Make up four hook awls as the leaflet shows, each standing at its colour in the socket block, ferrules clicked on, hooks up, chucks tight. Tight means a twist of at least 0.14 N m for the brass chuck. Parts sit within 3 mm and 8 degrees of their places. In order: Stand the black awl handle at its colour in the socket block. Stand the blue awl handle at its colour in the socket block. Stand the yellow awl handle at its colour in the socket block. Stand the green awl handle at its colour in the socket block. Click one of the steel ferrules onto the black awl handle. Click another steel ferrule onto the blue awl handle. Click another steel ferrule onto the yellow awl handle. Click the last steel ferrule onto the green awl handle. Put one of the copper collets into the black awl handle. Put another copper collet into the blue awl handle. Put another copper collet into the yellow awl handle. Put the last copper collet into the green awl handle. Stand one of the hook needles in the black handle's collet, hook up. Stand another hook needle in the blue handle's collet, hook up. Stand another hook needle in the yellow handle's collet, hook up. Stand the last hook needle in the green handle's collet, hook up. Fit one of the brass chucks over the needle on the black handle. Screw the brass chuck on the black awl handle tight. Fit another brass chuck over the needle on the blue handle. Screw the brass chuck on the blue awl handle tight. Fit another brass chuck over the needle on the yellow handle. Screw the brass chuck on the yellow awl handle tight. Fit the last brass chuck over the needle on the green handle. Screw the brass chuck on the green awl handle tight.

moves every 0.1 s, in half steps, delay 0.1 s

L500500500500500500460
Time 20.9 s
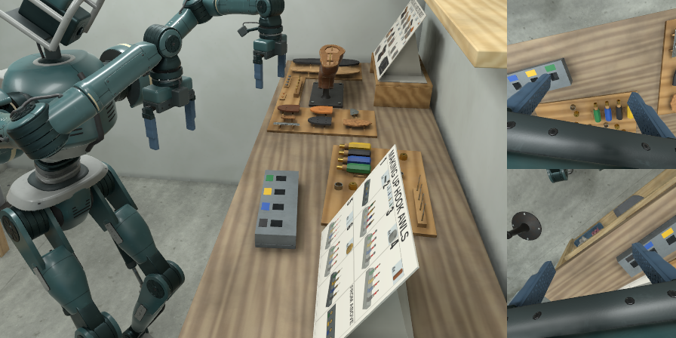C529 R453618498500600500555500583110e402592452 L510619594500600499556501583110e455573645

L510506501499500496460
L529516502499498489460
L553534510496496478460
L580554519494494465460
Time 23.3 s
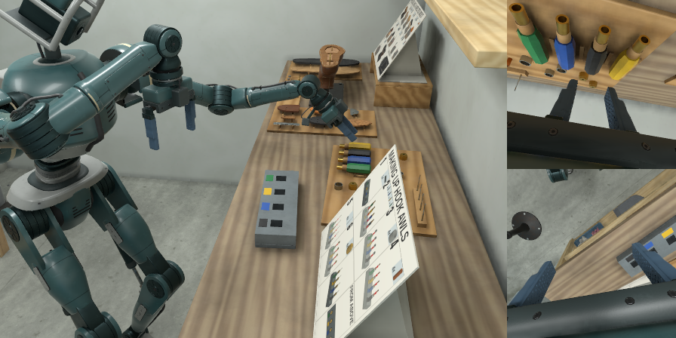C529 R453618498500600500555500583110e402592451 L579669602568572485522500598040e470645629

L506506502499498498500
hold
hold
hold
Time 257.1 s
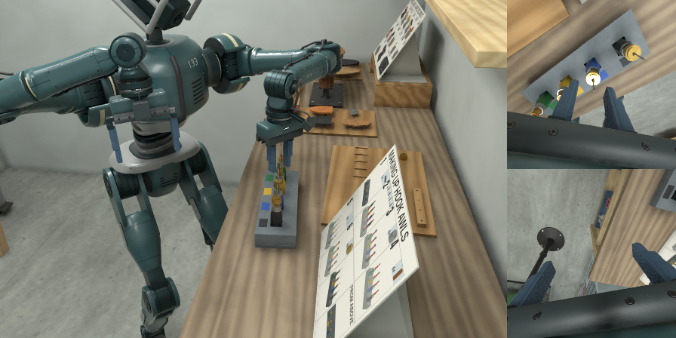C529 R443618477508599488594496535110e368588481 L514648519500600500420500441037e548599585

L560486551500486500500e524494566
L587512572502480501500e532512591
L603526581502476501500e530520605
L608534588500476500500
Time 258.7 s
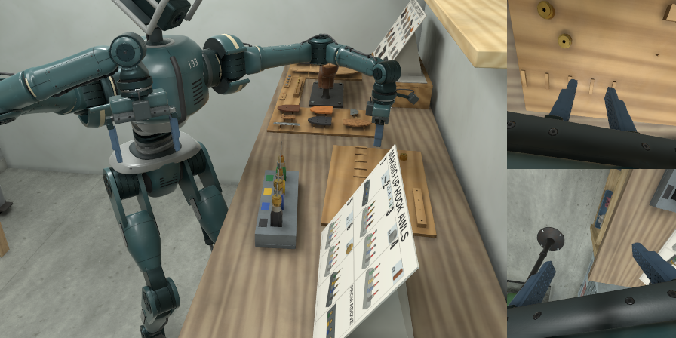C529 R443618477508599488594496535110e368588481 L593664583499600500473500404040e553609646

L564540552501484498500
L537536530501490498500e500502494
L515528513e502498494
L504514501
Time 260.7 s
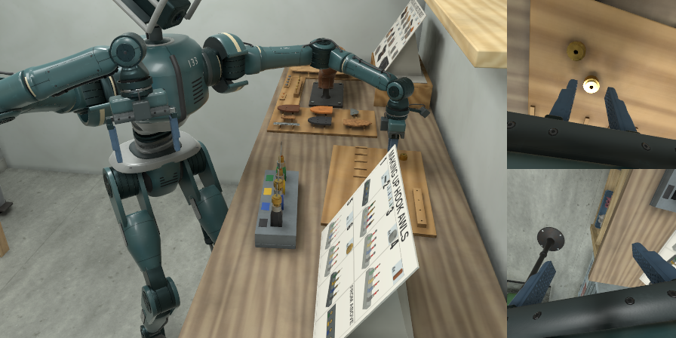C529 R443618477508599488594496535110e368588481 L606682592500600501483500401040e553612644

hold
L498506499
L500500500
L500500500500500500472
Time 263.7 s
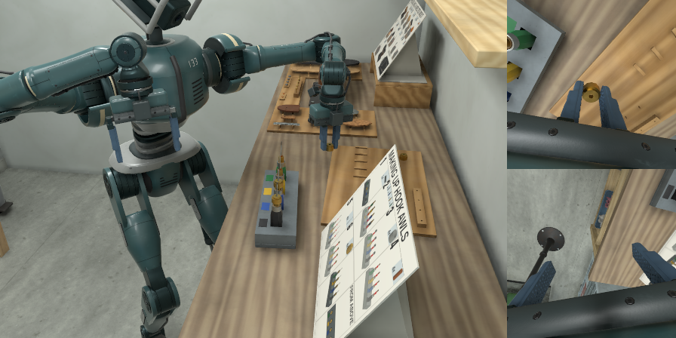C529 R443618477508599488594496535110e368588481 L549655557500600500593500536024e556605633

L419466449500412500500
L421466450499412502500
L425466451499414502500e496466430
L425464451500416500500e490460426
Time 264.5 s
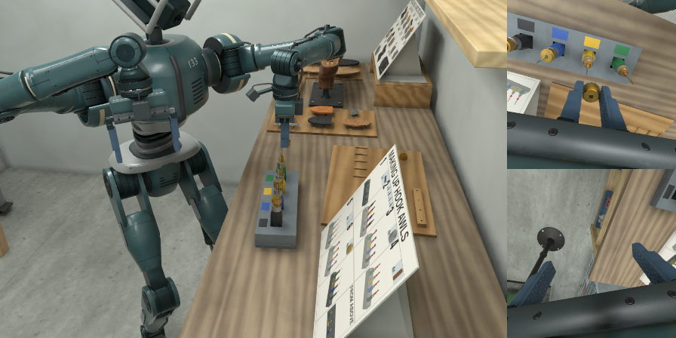C529 R443618477508599488594496535110e368588481 L517643538500600500504500600024e554593604

L492518491500480500500
L499514498
hold
hold
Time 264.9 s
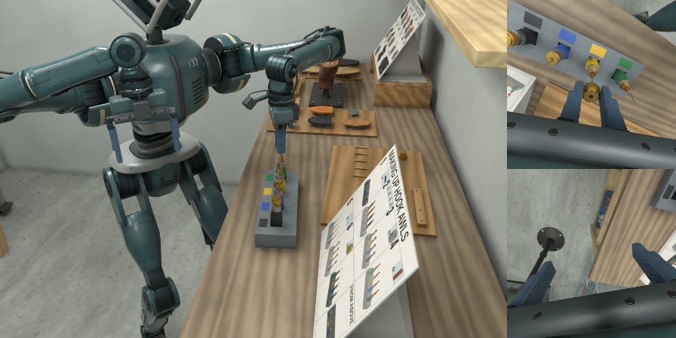C529 R444618477508599488594496535110e368588481 L515646536500600500490500600024e553593601

hold
L498502501
L496506501
L496508501
L497512503
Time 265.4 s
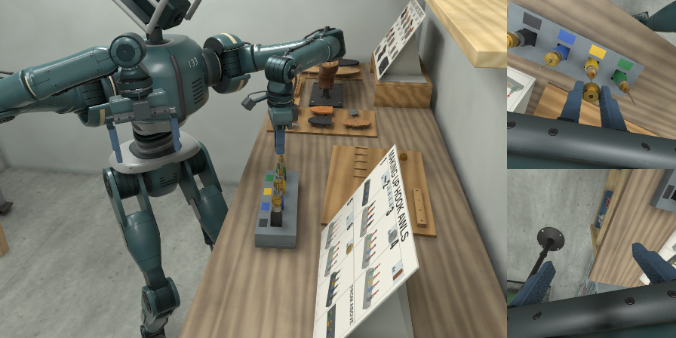C529 R443618477508599488594496535110e368588481 L514646536500600500490500600024e553593601

L499522504
L499532502
L500524500
hold
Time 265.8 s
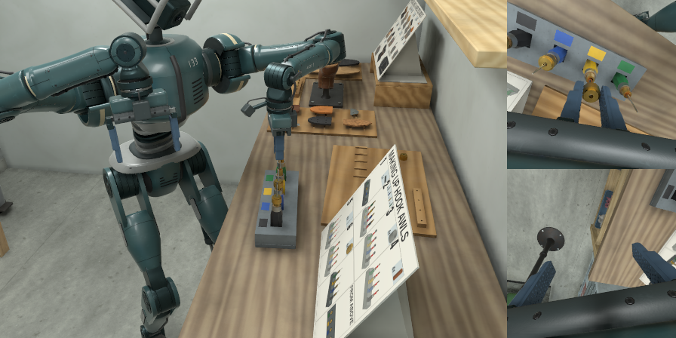C529 R443618477508599488594496535110e368588481 L514651537500600500491500600024e553595601

hold
L500504500500500500500
hold
L500498500
L500494500
L501494498
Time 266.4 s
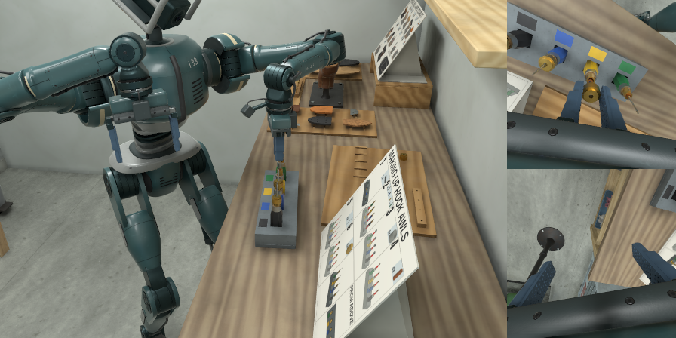C529 R443618477508599488594496535110e368588481 L514651537500600500491500600024e553596601

L501496496
L501504496
L501510498
hold
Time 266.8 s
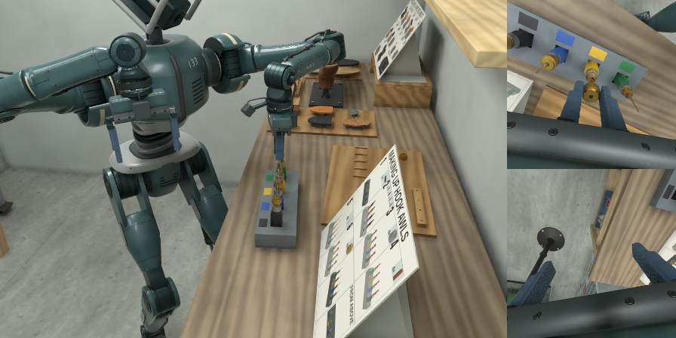C529 R443618477508599488594496535110e368588481 L514651536500600500491500600024e553596600

hold
L500500500
hold
L500504500
L501514502
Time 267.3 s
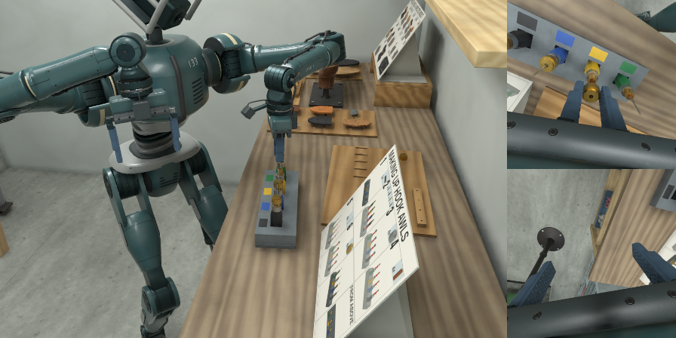C529 R443618477508599488594496535110e368588481 L514652536500600500491500600024e553596600

L501528504499500502500
L501534502498500514500
L502530501497500524500
L504522501497500524500
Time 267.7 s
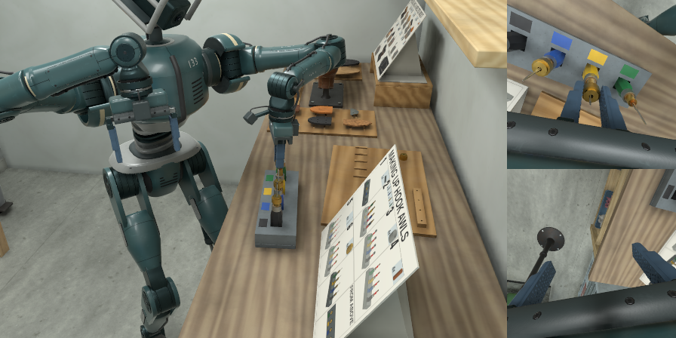C529 R443618477508599488594496535110e368588481 L514657537494600499491500600024e554599602

L501512502497500518500
L498506499
L494502498
L494502498502500492500
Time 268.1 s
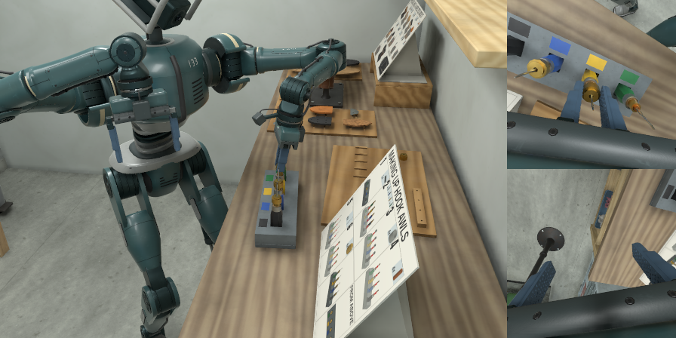C529 R443618477508599488594496535110e368588481 L514660537483599498490501600024e556603606

L498502499503500484500e495482482
L501502498502500478500
L502502499503500476500
L502502501503500484500
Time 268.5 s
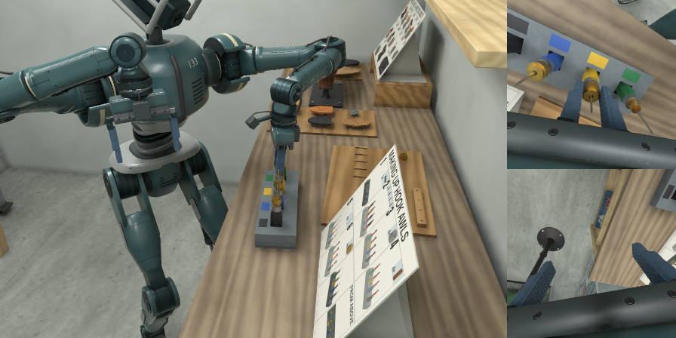C529 R443618477508599488594496535110e368588481 L514660537495600499490501600024e555601602

hold
hold
hold
hold
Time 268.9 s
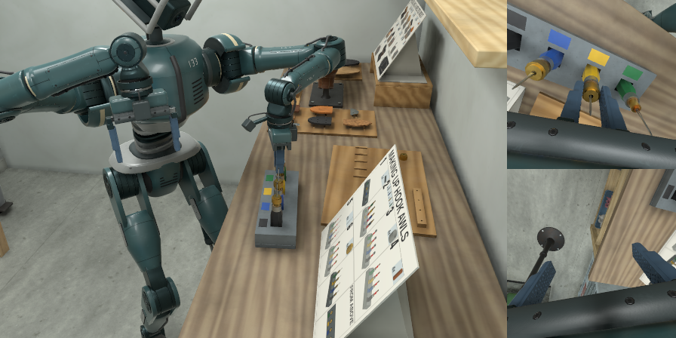C529 R443618477508599488594496535110e368588481 L514660537500600500490500600024e554600600

hold
hold
L499500502
hold
hold
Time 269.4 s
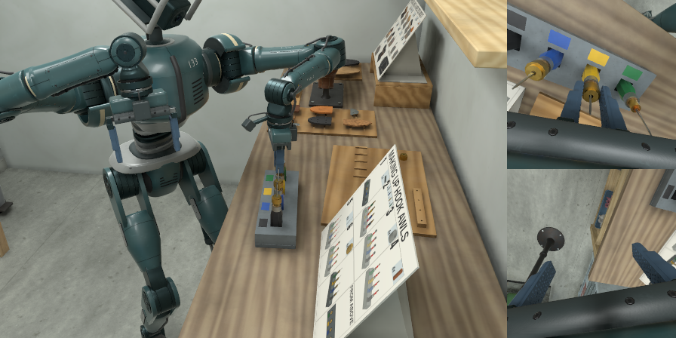C529 R443618477508599488594496535110e368588481 L514660537500600500490500600024e554600600

hold
L500502500500548500500
L500504500500596500500
L499504502500620500500e500504500
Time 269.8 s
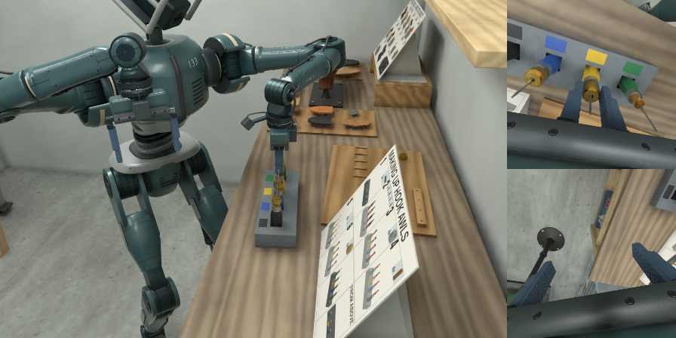C529 R443618477508599488594496535110e368588481 L514661537500600500513500599024e554600600

L501502502500620500500
L501502502500620500500
L501502502500622500500
L500502500500622500500e502506501
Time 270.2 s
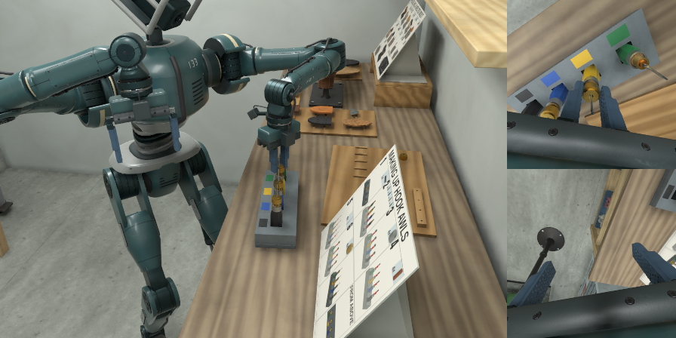C529 R443618477508599488594496535110e368588481 L515661537500600500584500555024e554601600

L501502498500622500500
L501504498499620502500e500504500
L502504499499620502500
L502504499499620502500
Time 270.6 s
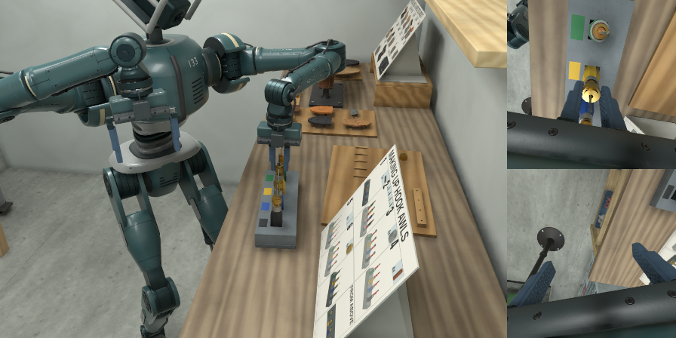C529 R443618477508599488594496535110e368587481 L515661537500600500596500471024e555603601

L502502499500620500500e500502500
L503502497500622500500
L501502496500620500500
L501502496500620500500
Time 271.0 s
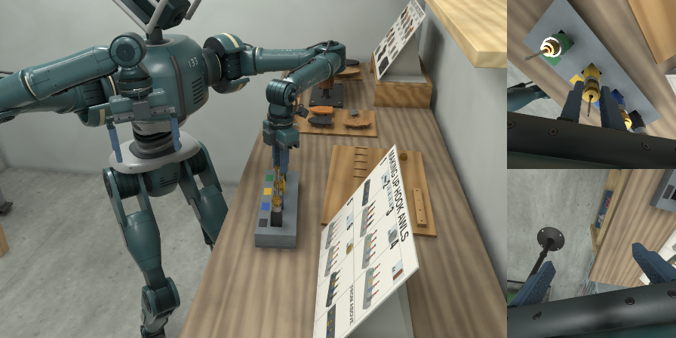C529 R443618477508599488594496535110e368587481 L516661537500600501539501408024e555603601

L501502496500622500500e499498498
L501502496500622500500
L499502498498620499500
L499502498498620499500
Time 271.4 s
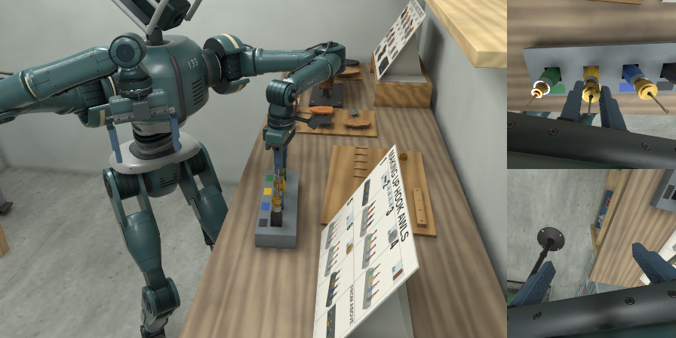C529 R443618477508599488594496535110e368588481 L515661536500600501454501411024e555604600

L499502498500622500500e501506498
L499502498500622500500
L498502499499620502500e500502500
L498502499499620502500
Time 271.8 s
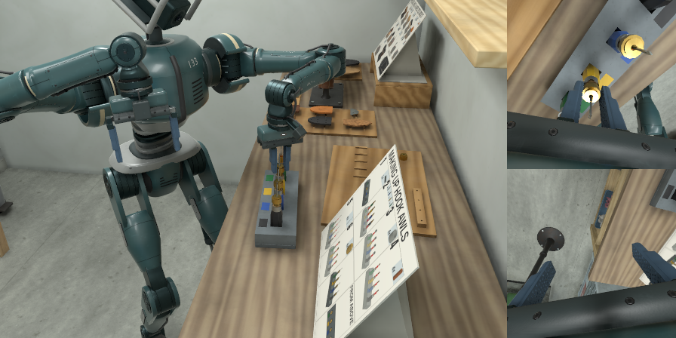C529 R443618477508599488594496535110e368588481 L515661536501600500403501478024e555605600

L498502499500614500500
L498502499500572500500
L498502499500528500500
hold
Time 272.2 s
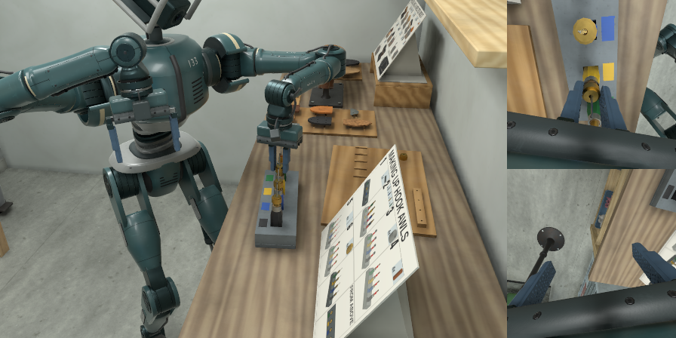C529 R443618477508599488594496535110e368587481 L515661536501600500409501541024e555606600

hold
L500502500500500500514
L500502500500500500510
hold
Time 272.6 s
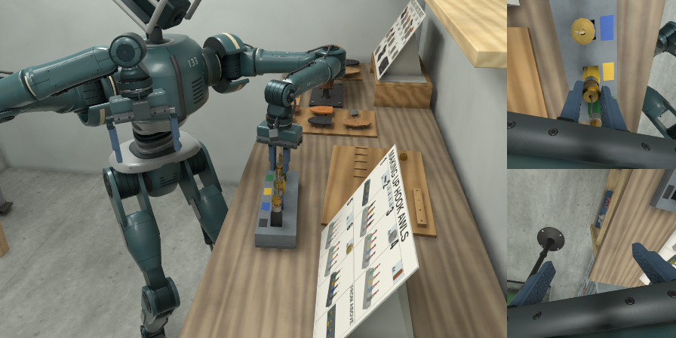C529 R443618477508599488594496535110e368587481 L515661536501600500409501542029e555606600

hold
L500500500499492502500
L501498502499454502500e500490506
L503496505500412500500
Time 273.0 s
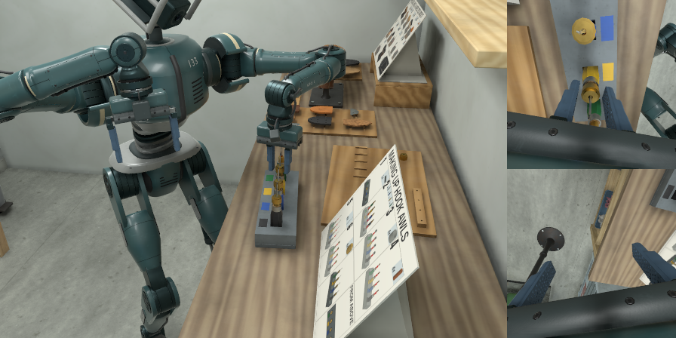C529 R443618477508599488594496535110e368587481 L515661536500600500407500537034e555607600

L503496505501390498500
L501498502500386500500
L500502500500386500500
L500502500500386500500e500494500
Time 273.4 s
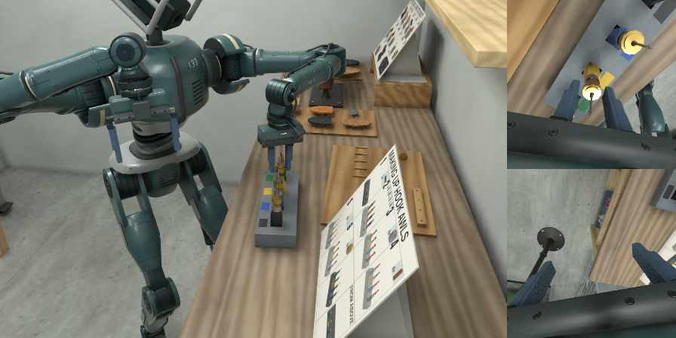C529 R443618477508599488594496535110e368588481 L515661537500600500408500461034e555605601

L500500500500386500500
L498500499500386500500
L498502499500386500500e499494498
L500500500500386500500
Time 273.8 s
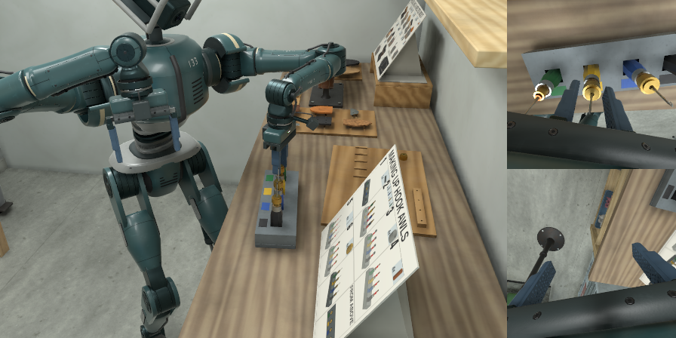C529 R443618477508599488594496535110e368587481 L515661537500600500466500406034e555605601

L500498500500386500500
L500500500500386500500e500496500
L500500500500386500500
L500500500500386500500
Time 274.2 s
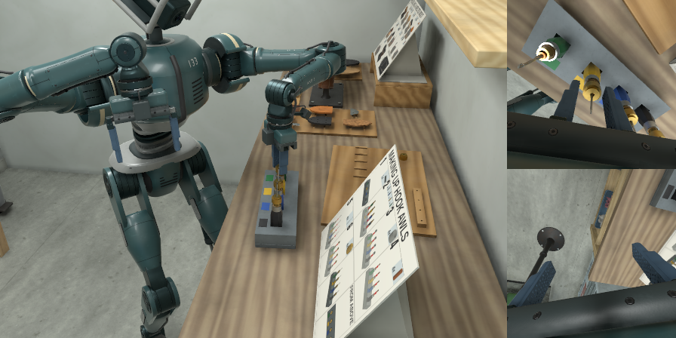C529 R443618477508599488594496535110e368587481 L515661537500600500546500411034e555604601

L500500500500388500500e498492499
L500500500500386500500
L498500499500386500500
L498500499500386500500
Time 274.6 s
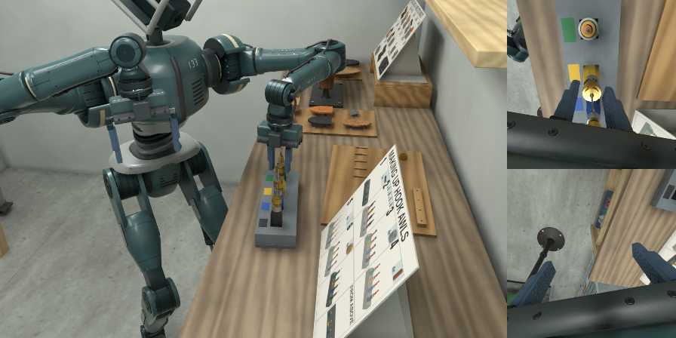C529 R443618477508599488594496535110e368588481 L515661537500600500596500473034e554602601

L500500500500386500500e500492500
L500500500500386500500
L500500500499386502500
L500500500499386502500e499494502
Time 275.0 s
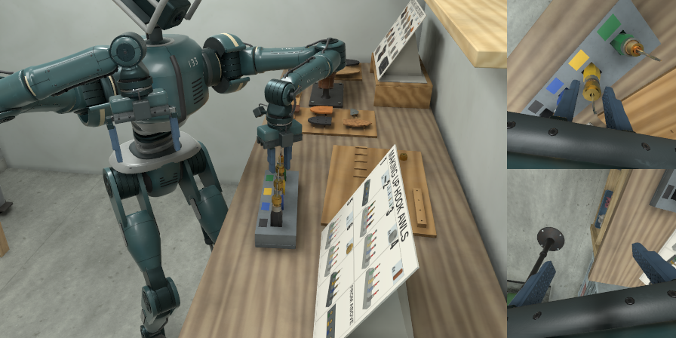C529 R443618477508599488594496535110e368587481 L515661537500600500585500552034e554601600

L500500500500386500500
L500500500500386500500
L500500500500386500500e498492499
L500500500500386500500
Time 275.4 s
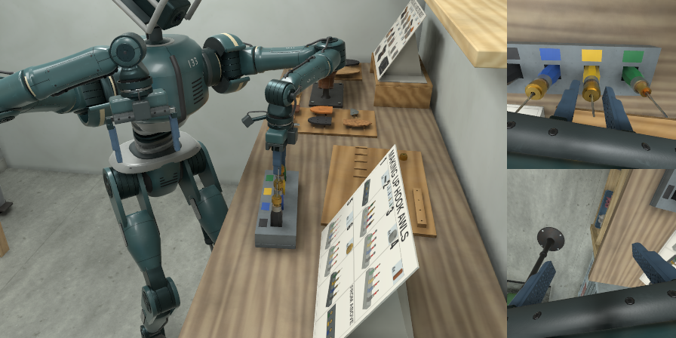C529 R443618477508599488594496535110e368587481 L515661537500600499520501598034e554601600

L500500500500386500500
L500500500500394500479
L500500500500432500500
hold
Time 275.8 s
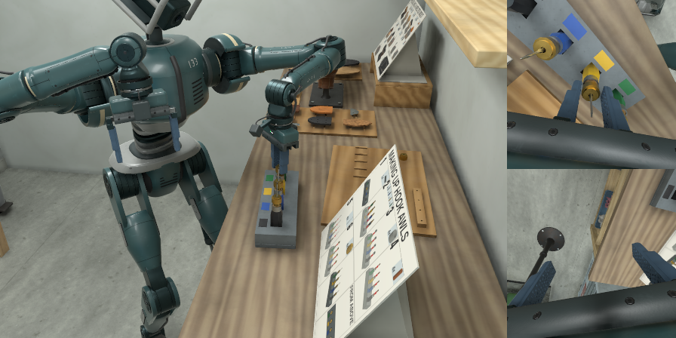C529 R443618477508599488594496535110e368588481 L515661537500600500446500584024e554600601

hold
L500500500500508500500
L500500500500548500500e500498500
L500500500500594500500
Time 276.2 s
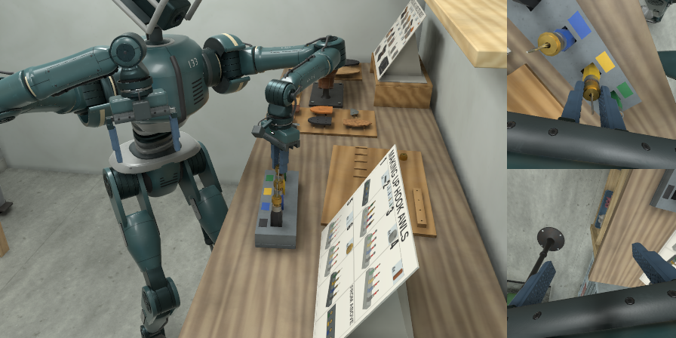C529 R443618477508599488594496535110e368588481 L515661537500600500446500584022e554600600

L500500500500618500500
L500500500500620500500e500504500
L500500500500620500500
L500500500500620500500
